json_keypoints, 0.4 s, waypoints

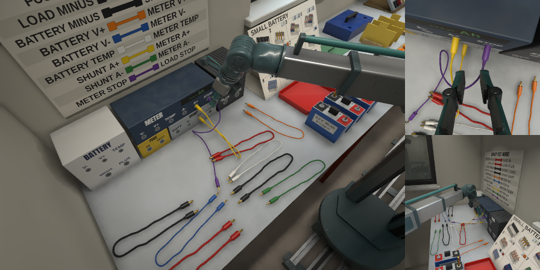R 492 -672 157, 10 -36 -93, -97 -26 0, 23. Base. Camera 850 -234 700, -33 -51 -80, -79 61 -6
{"arm": {"points": [480.3, -629.5, 268.3, 512.8, -667.0, 156.9, 471.3, -678.0, 156.8]}, "base": [0.0, 0.0, 0.000]}

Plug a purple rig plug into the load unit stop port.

{"arm": {"points": [498.5, -594.1, 259.7, 546.1, -607.5, 148.3, 517.7, -639.7, 148.3]}}
